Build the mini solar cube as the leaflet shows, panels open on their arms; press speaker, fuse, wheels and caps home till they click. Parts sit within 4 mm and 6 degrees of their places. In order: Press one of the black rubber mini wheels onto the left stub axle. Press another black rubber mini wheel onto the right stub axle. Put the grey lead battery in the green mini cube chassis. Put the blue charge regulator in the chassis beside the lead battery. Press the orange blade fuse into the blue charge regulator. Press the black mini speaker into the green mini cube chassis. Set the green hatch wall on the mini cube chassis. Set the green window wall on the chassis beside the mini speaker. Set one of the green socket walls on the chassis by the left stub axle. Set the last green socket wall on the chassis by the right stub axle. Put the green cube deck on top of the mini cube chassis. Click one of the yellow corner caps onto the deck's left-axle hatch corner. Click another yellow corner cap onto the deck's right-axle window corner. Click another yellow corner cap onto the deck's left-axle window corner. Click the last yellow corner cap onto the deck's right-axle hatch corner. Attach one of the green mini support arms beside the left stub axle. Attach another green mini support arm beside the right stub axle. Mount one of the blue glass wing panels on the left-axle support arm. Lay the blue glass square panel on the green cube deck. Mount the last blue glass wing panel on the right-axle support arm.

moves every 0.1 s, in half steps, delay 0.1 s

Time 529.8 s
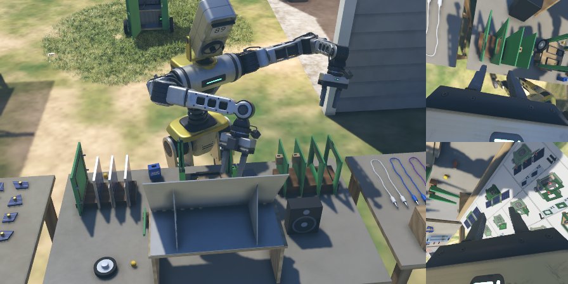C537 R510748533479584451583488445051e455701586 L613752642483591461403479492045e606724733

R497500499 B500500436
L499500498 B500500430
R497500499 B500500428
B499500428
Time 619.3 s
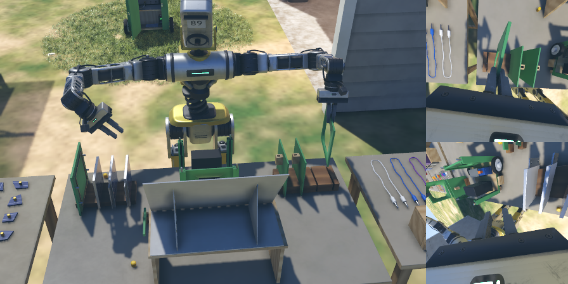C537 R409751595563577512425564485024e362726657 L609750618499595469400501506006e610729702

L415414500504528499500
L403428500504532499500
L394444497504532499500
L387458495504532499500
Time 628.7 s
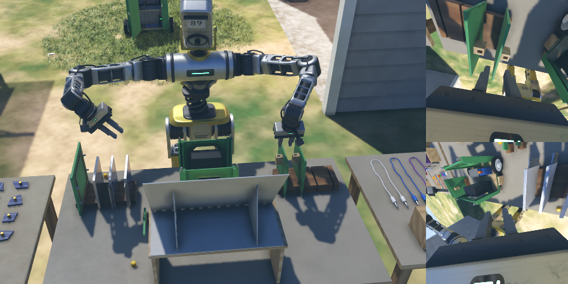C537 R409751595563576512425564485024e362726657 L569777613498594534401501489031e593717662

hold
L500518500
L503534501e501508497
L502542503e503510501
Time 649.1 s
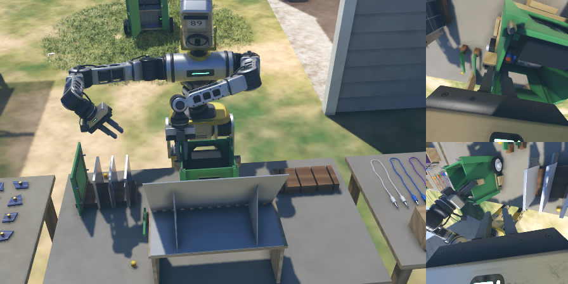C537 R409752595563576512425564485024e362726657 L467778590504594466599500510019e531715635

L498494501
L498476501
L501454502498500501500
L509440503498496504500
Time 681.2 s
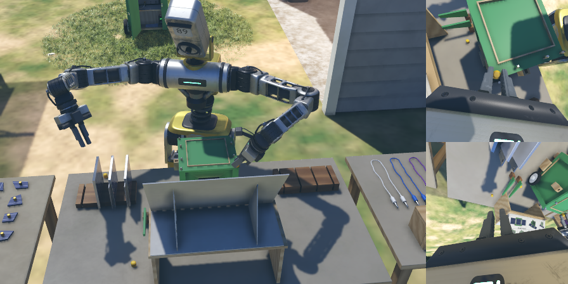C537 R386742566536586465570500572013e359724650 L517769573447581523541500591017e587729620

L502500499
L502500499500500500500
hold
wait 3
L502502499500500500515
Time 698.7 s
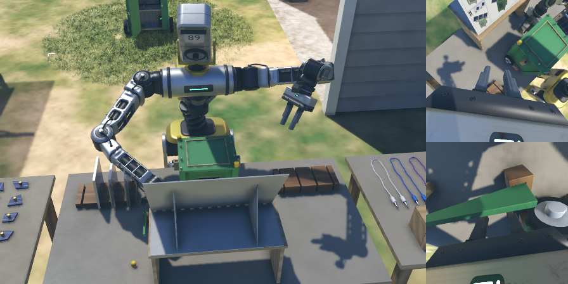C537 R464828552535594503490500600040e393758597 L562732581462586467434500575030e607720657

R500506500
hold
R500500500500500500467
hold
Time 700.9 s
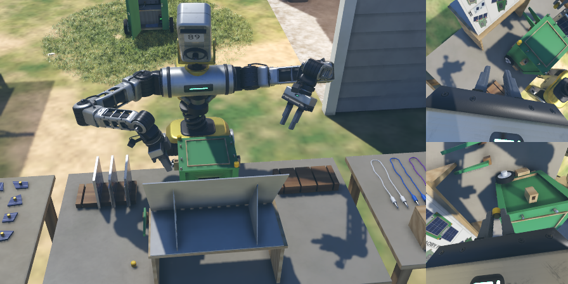C537 R459764566535594502491501600017e380730601 L562732581462586467434500575030e607720657

R587476586502498499500
R594492588
R599498588
R597498586e578470469
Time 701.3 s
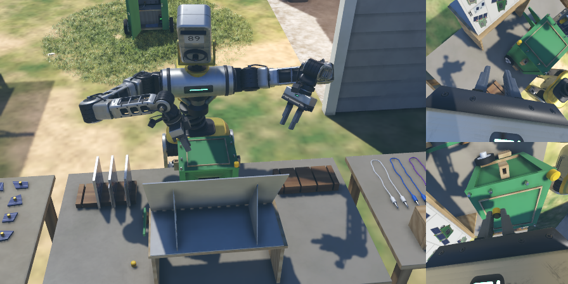C537 R477758585534594503490500599017e390725596 L562732581462586467434500575030e607720657

R596498584
R596498580
R595500578
R591504573
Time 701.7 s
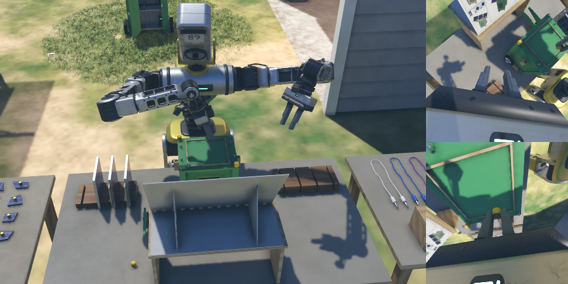C537 R498758603534594503490500599017e409719590 L562732581462586467434500575030e607720658

R574516563
R554524548e564492502
R528530527e536498502
R510530510
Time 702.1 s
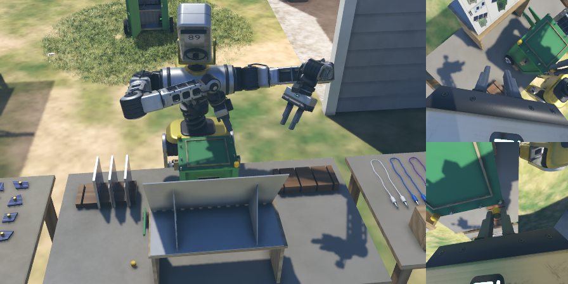C537 R514761617534594503490500599017e429716589 L562732581462586467434500575030e607720658

R501520502
R498510501
hold
R500502500
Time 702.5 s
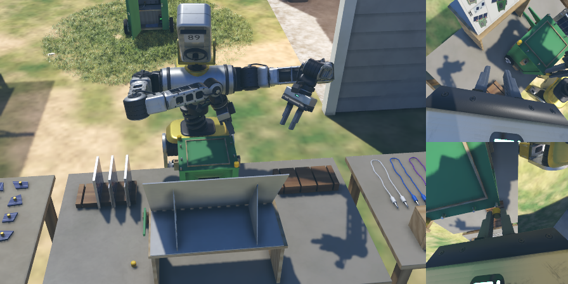C537 R516765619535594503490500599017e430717589 L562732581462586467434500575030e607720658

hold
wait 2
R497502502498500501500
R494504502
R496506501
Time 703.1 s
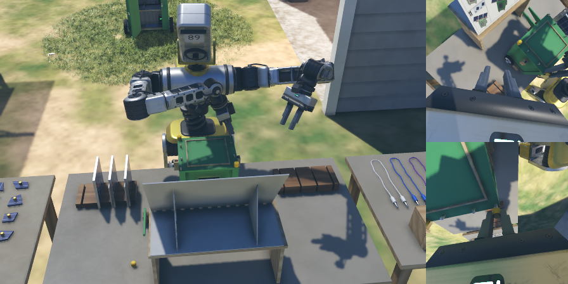C537 R515766619534594503490501599017e430717589 L562732581462586467434500575030e607720658

R500508500
R500510500
R500512500
R500512500
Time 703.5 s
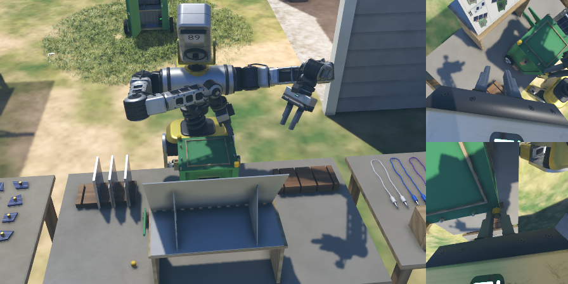C537 R515768619534594503490501599017e430718588 L562732581462586467434500575030e607720658

R500510500
R500506500
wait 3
R499506498
R499512498
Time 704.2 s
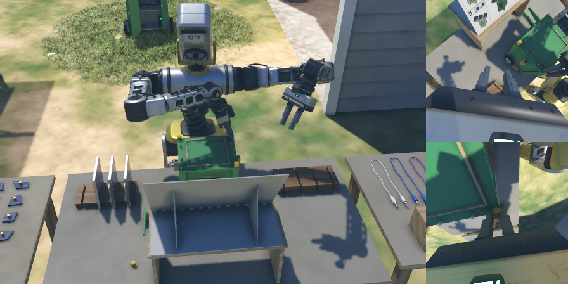C537 R515769619534594503490501599017e430719588 L562732581462586467434500575030e607720658

R499516498
R502516499
R500516500
hold
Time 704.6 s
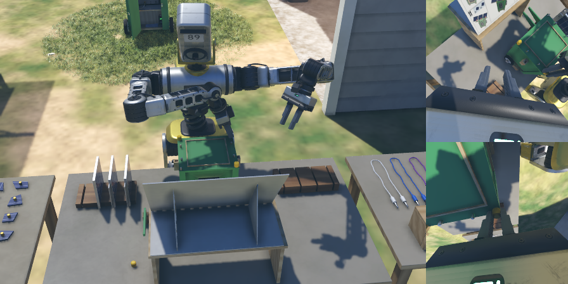C537 R515770619535594503490501599017e430719588 L562732581462586467434500575030e607720658

hold
R500508500
R500502500
R500500500
hold
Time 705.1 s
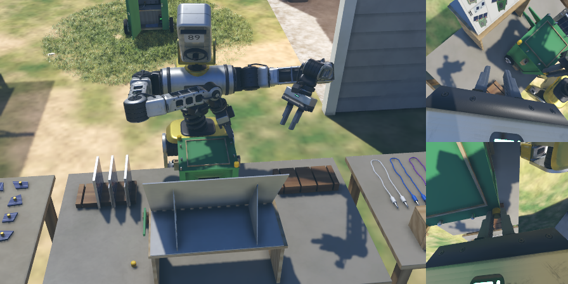C537 R515770619534594503490501599017e430719588 L562732581462586467434500575030e607720658

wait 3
R500502500
R500502500500500500515
R500502500500500500513
R500502500
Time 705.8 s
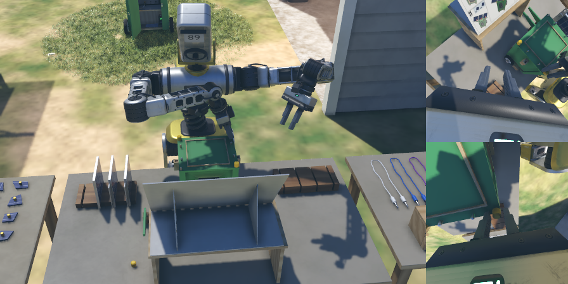C537 R515770619534594503490501599032e430719588 L562732581462586467434500575030e607720658

hold
R500496500
R500476500
R498454497
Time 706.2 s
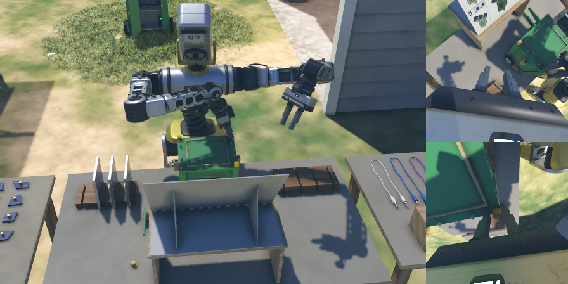C537 R515769619534594503490501599030e430719588 L562732581462586467434500575030e607720658

R487434487500502500500
R470422477497506499500
R447422461497512499500
R426432449497516499510e417476513
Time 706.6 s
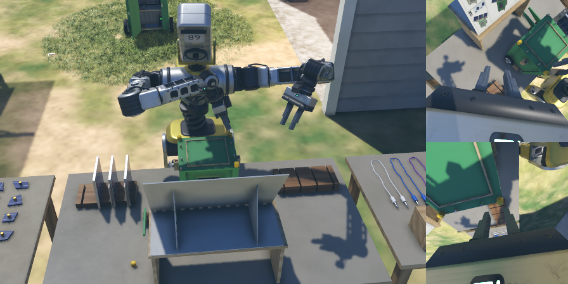C537 R512756616535594501492502600030e426713589 L562732581462586467434500575030e607720658

R413452436497520499500e402490516
R407476428497522499500e397506519
R407500423497524499500
R408522422497524499500
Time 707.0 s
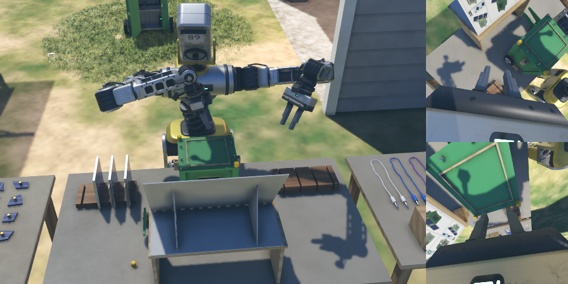C537 R491745601535593493508504600040e406711593 L562732581462586467434500575030e607720658

R411540423498524497500
R414550423498524497500
R417554424496522498500
R419558424496522498500
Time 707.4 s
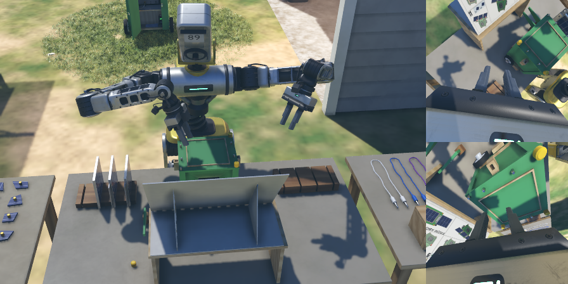C537 R472754584536592485526505596040e385721599 L562732581462586467434500575030e607720658

R420556426498524497500e438536544
R422554425497524495500e450526544
R421554423497522495500
R421554423497522495500
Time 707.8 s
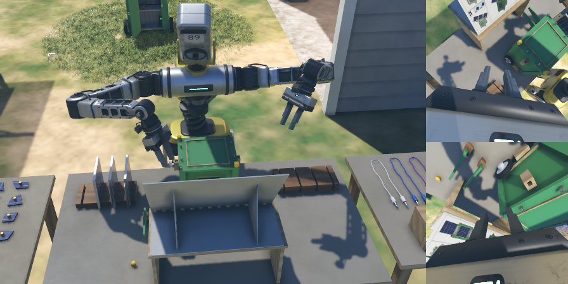C537 R455767567536591477542506590040e372729608 L562732581462586467434500575030e607720658

R421556420497522495500
R426560420495522493500
R433564420495522493500
R441568417495522493500
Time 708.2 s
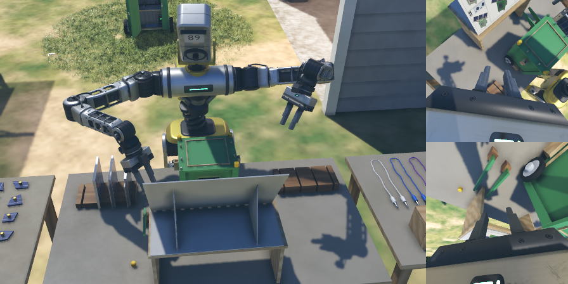C537 R438779550535588470557505582040e366736615 L562732581462586467434500575030e607720657

R453572413495522493500
R464576411497522492500
R475580410497520492500e534528465
R485580411495520493500
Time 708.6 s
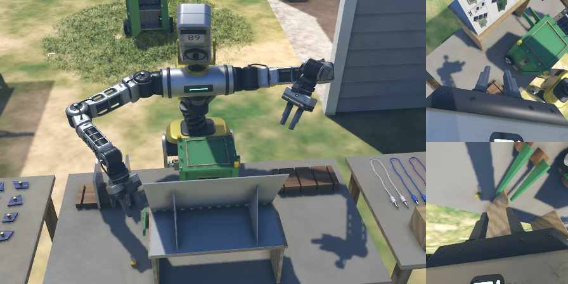C537 R428795531535586462569503572040e368742613 L562732581462586467434500575030e607720657

R497580415495518493500
R507576418497516492500
R510564430497514492500
R510550444497510495500
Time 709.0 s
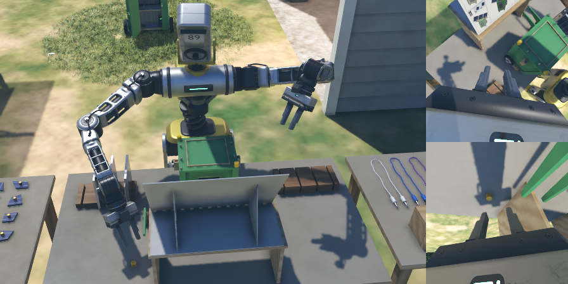C537 R427813513534584457578501563040e380750603 L562732581462586467434500575030e607720658

R507534461498508497500
R506520477
R504512488499502498500
R504506492
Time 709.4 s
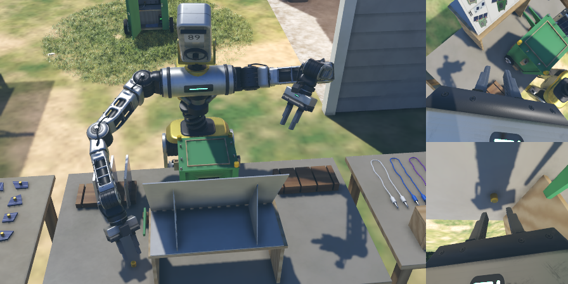C537 R428820506533583454581500559040e389756598 L562732581462586467434500575030e607720658

hold
hold
hold
R499498498
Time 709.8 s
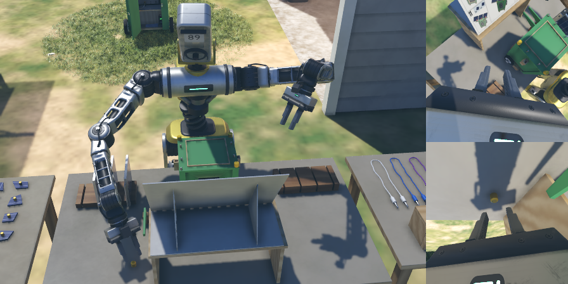C537 R428820506534582454581500559040e391757598 L562732581462586467434500575030e607720658

hold
hold
R500526500499502498500
R499548498
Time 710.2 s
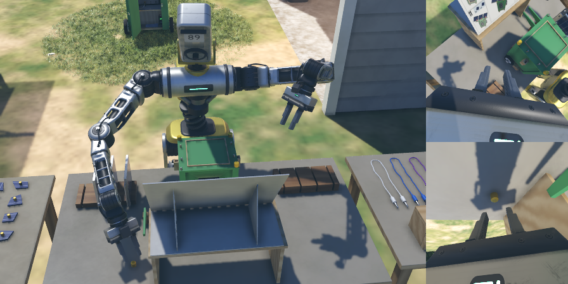C537 R428820505534582454581500559040e391757598 L562732581462586467434500575030e607720658

R499548498
R502532499498500501500
R501516502
R498506501
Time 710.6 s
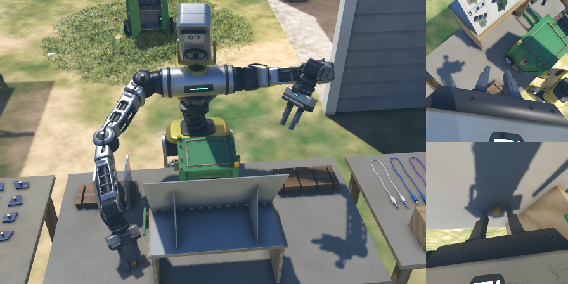C537 R428829505534582453581500558040e395761598 L562732581462586467434500575030e607720658

hold
R500500500500500500467
hold
hold
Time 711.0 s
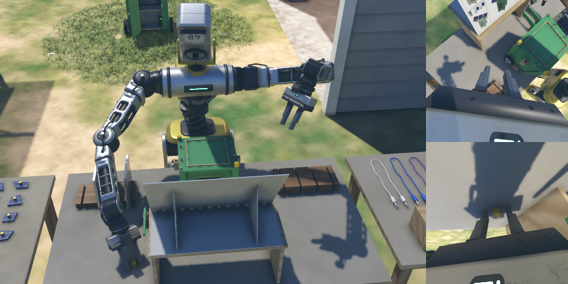C537 R428829505534582453581500558039e395762598 L562732581462586467434500575030e607720658

hold
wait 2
R498476501
R496450505e468466503
R487426521500496500500
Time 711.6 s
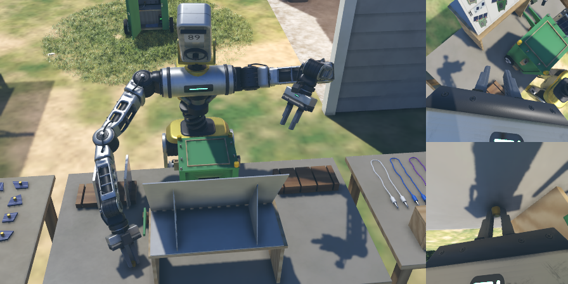C537 R428828505533582453581500558017e394761598 L562732581462586467434500575030e607720658

R478414539502492499500
R478404561503488501500
R488400578503484501500
R504404591503482501500
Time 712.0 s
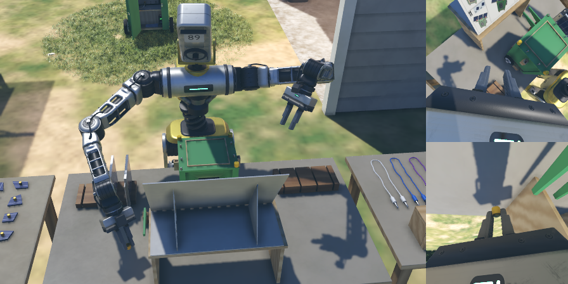C537 R424810513535582455578500562017e379751604 L562732581462586467434500575030e607720658

R520412597503482501500
R537422601501480502500e455464548
R550430602502480499500e465466541
R559436600502480499500
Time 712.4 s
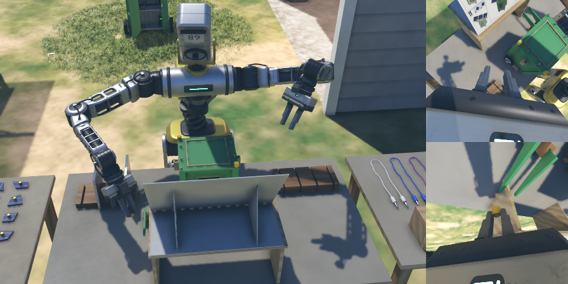C537 R428790534540582460570501572017e366742616 L562732581462586467434500575030e607720658

R565438599503480501500
R568436596502480499500
R573436596502478499500
R580436588500478500500
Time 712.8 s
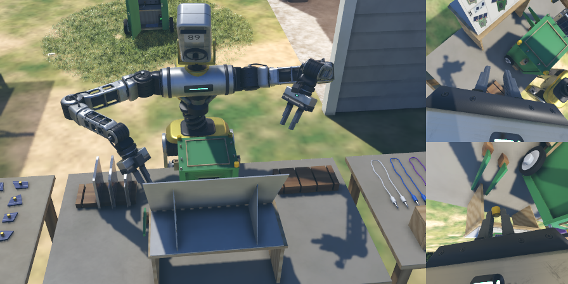C537 R441777555545583466559500581017e362737621 L562732581462586467434500575030e607720658

R587436574499478498500
R585444543501482497500
R581456512502484499500e545476442
R567476488500488500500
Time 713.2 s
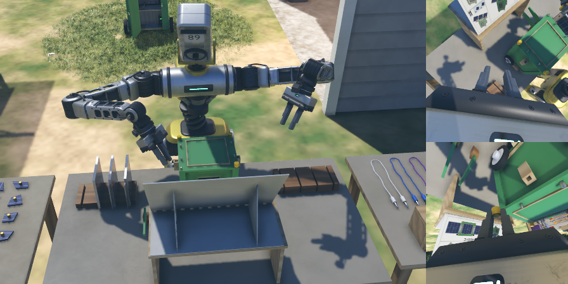C537 R458764570550582473547500588017e367734614 L562732581462586467434500575030e607720657

R550498478499492498500
R528516484
R510524493
R503520498
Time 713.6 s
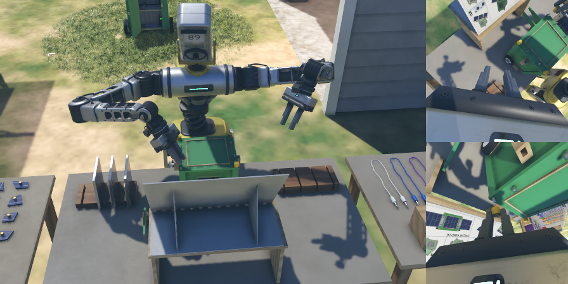C537 R469762567552582477541500591017e375732606 L562732581462586467434500575030e607720658

R502512499
hold
R500502500
hold
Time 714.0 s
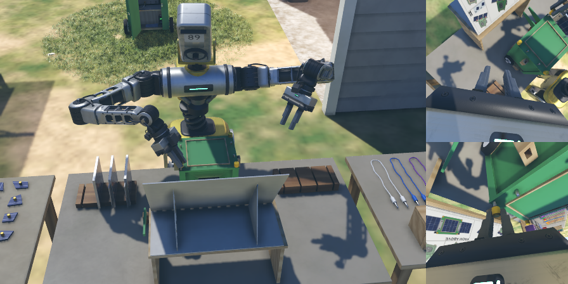C537 R470765567553582477541500591017e375733605 L562732581462586467434500575030e607720658

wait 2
R498500501502500499500
R494500502
R496502501501500497500
R498504501
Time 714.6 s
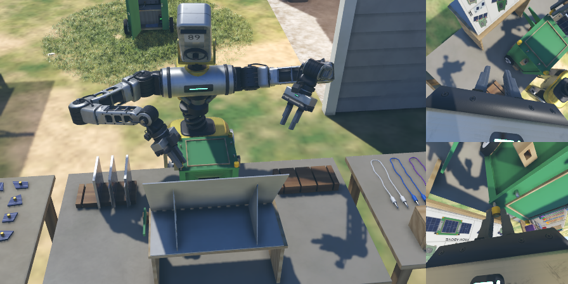C537 R469765567553582477541499591017e374734606 L562732581462586467434500575030e607720658

R500508500
R499512498
R499512498
R497512499501500502500
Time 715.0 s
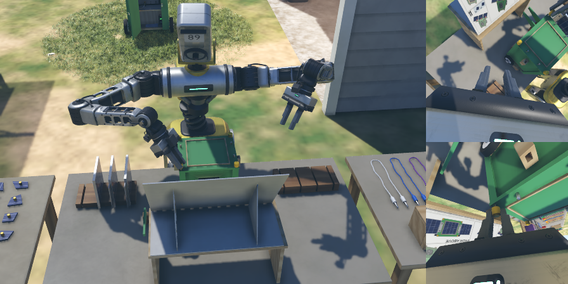C537 R469767567554581477541499591017e374735607 L562732581462586467434500575030e607720658

R497514499
hold
hold
hold
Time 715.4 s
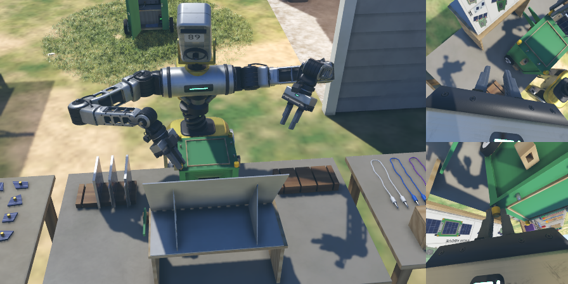C537 R469767567554581477541499591017e373735607 L562732581462586467434500575030e607720658

R500506500
R500498500
R502492499
R502490499
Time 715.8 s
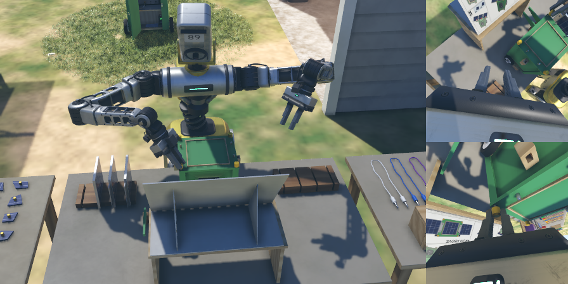C537 R469767567554581477541499591017e374735607 L562732581462586467434500575030e607720658

R501490502
hold
R500498500
hold
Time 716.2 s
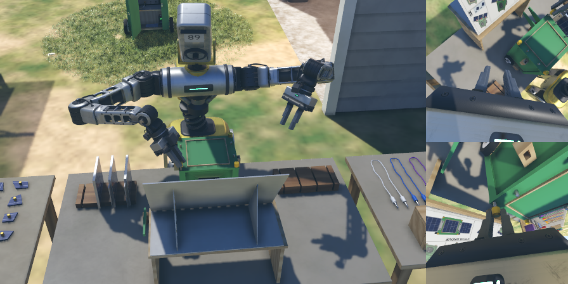C537 R469765567553581477541499591017e374734606 L562732581462586467434500575030e607720658

hold
R502500499501500504500
R503502498502500506500
R503506498501500504500
R502508499
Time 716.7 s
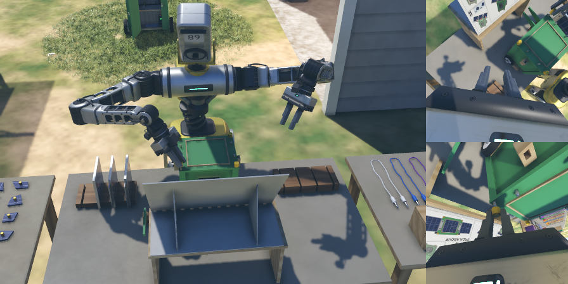C537 R469765567551583478541499591017e375733605 L562732581462586467434500575030e607720658

R498508501
R499510503
R501512502
R502512499
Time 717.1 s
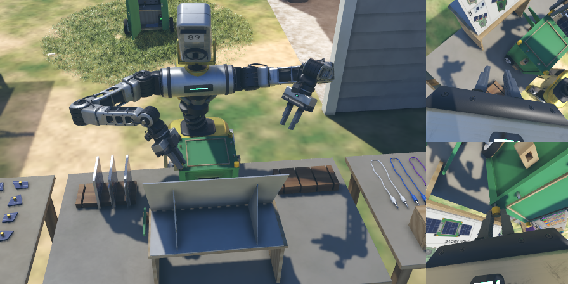C537 R470767567551583478541500591017e375734605 L562732581462586467434500575030e607720658

R500508500
hold
hold
R500506500
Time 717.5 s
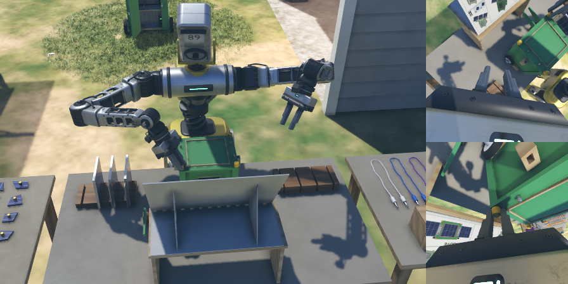C537 R470768567551583478541499591017e375735605 L562732581462586467434500575030e607720658

R500510500
R500512500
R498514501
hold
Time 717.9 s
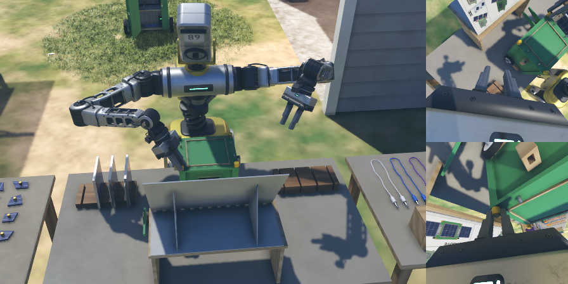C537 R470769567551583477541500591017e375735605 L562732581462586467434500575030e607720658

hold
R500506500
R500498500
hold
hold
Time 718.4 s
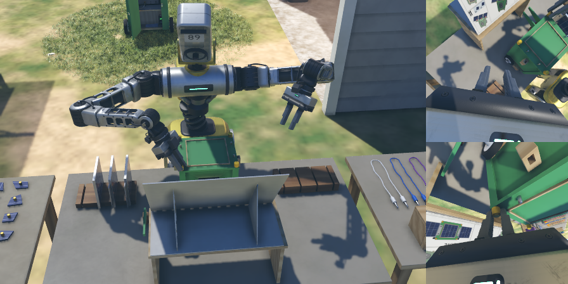C537 R470769567551583478541500591017e375735605 L562732581462586467434500575030e607720658

hold
hold
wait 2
R500500500500500500514
R500500500500500500513
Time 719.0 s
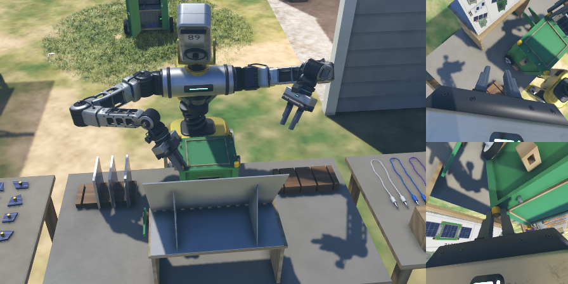C537 R470769567551583478541500591018e375735605 L562732581462586467434500575030e607720658

R498500501
hold
R500496500 L502504499
R500476500 L509520499
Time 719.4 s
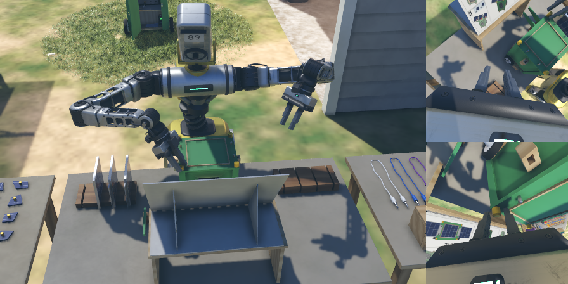C537 R470769567551583478541500591030e375735605 L562732581462586467434500575030e607720658

R499454498 L519538496
R494448492503506501500e508468497 L537548490
R486456480507514503500e508470494 L549554483e505522511
R475474464510526508500 L548554482e505514511
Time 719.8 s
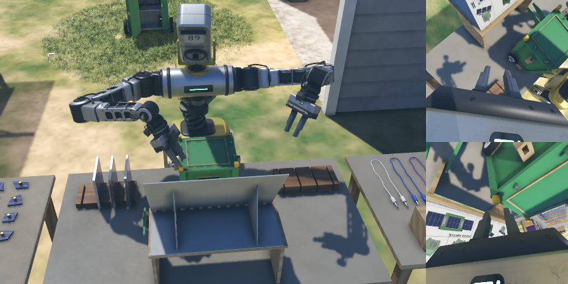C537 R469760566550584477544499590030e376731605 L568741579462586467434500575030e608723659

R467498455513534508500 L539550486
R458526456514544510500 L523542491
R452548465515550511500 L511530498
R450574483514550510500 L503514501
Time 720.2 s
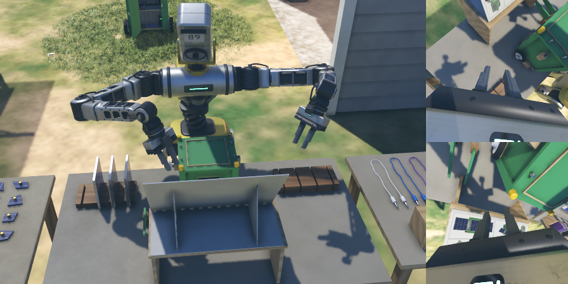C537 R462760558539588474563494577030e378728603 L575750577462586467434500575030e609726662

R454592497511548509500
R463602499508546509500
R472606495506544508500e504530495 L500500500
R479604490505542507500e509526492
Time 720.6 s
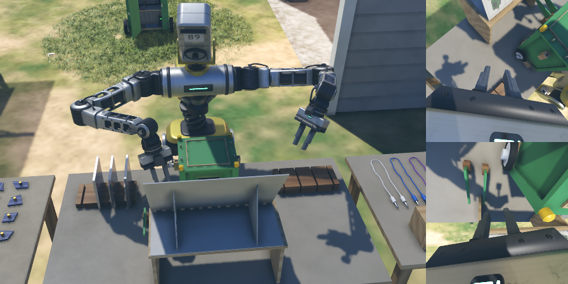C537 R452782555521593471589494545030e376733604 L575752577462586467434500575030e609727662

R483596490503540508500 Le500500500
R489580491502534506500
R493564493501526504500
R494546495499518503500
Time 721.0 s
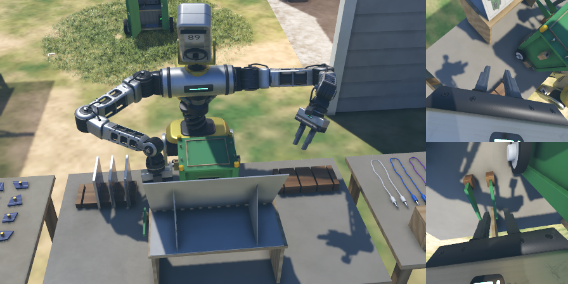C537 R449801553508595469598498519030e380739602 L575752577462586467434500575030e609727662

R498528497499512503500
R499514498
R499506498500502500500
hold
